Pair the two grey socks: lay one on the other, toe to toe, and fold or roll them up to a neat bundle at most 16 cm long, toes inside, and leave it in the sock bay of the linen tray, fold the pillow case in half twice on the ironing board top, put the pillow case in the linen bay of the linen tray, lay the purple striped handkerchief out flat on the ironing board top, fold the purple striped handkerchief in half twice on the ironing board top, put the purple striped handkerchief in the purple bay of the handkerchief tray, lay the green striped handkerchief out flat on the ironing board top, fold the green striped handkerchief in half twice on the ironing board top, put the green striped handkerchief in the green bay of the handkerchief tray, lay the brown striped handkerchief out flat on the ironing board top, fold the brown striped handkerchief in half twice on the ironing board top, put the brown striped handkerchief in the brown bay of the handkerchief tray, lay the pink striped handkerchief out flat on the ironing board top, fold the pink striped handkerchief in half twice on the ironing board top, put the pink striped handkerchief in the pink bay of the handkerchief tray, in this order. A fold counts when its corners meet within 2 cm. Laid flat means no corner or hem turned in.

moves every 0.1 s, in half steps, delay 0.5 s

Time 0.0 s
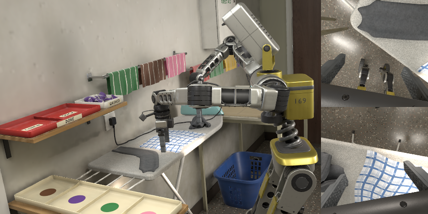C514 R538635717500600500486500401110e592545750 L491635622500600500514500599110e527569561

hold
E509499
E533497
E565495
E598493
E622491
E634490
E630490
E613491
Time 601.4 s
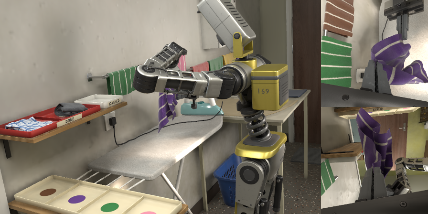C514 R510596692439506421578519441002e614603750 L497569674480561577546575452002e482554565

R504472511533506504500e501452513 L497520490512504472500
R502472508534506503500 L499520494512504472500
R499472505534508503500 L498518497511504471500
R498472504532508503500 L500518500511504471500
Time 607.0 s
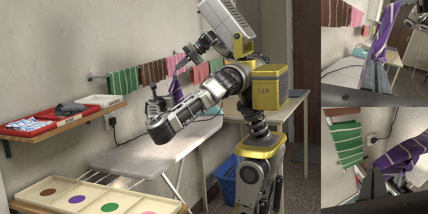C514 R513561698418558504557582497002e590556755 L502592681538500592592500462002e490596559

L493512488e513516490
L489518476500500500510e521524484
L490528474e525526483
L490534478
L494540485e522526494
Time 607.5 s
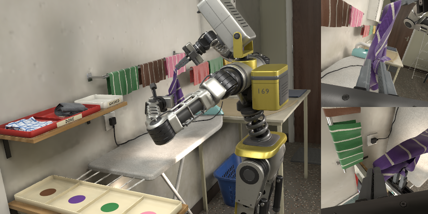C514 R513561698418557504557582497002e590556755 L502593681538500592592500462036e491597559

L499542494500500500504
L500534500
L498522501
L498510501
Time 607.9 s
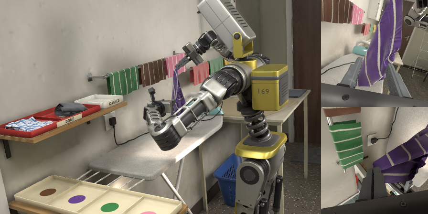C514 R513561698418557504557582497002e590556755 L499599676538500592592500462046e496602555

L500504500
hold
L500500500
hold
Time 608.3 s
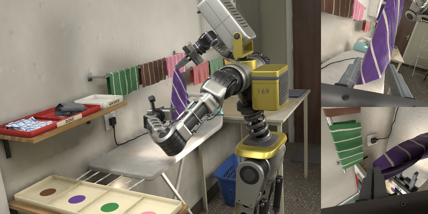C514 R513561698418557504557582497002e590556755 L499606675538500592592500462050e499606555

hold
hold
hold
hold
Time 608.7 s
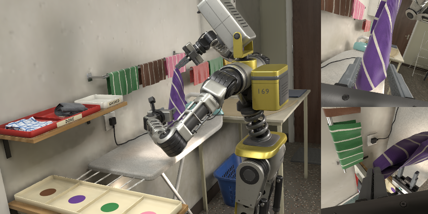C514 R513561698418557504557582497002e590556755 L499607675538500592592500462050e499607555

hold
hold
hold
hold
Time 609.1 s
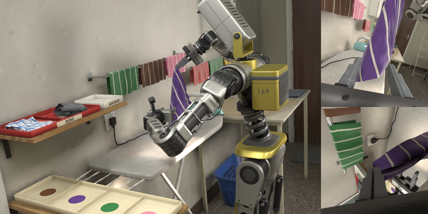C514 R513561698418557504557582497002e590556755 L499607675538500592592500462050e499607555

hold
hold
hold
hold
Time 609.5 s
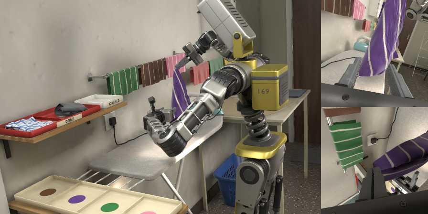C514 R513561698418557504557582497002e590556755 L499607675538500592592500462050e499607555

hold
hold
hold
hold
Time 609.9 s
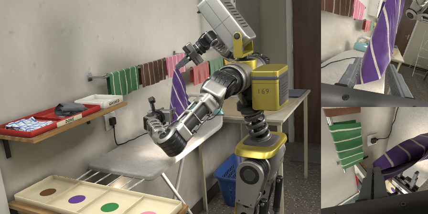C514 R513561698418557504557582497002e590556755 L499607675538500592592500462050e499607555

hold
hold
hold
hold
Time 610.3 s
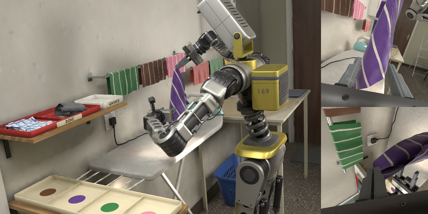C514 R513561698418557504557582497002e590556755 L499607675538500592592500462050e499607555

hold
hold
hold
hold
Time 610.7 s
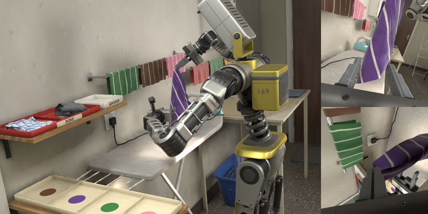C514 R513561698418557504557582497002e590556755 L499607675538500592592500462050e499607555

hold
hold
hold
hold
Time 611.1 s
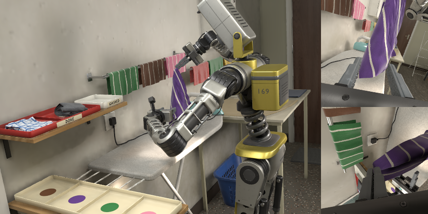C514 R513561698418557504557582497002e590556755 L499607675538500592592500462050e499607555

hold
hold
hold
hold
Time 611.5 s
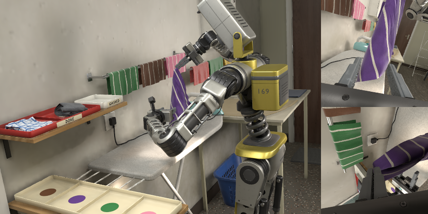C514 R513561698418557504557582497002e590556755 L499607675538500592592500462050e499607555

hold
hold
hold
hold
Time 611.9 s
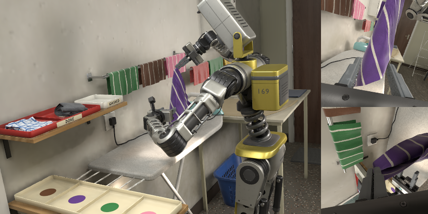C514 R513561698418557504557582497002e590556755 L499607675538500592592500462050e499607555

hold
hold
hold
hold
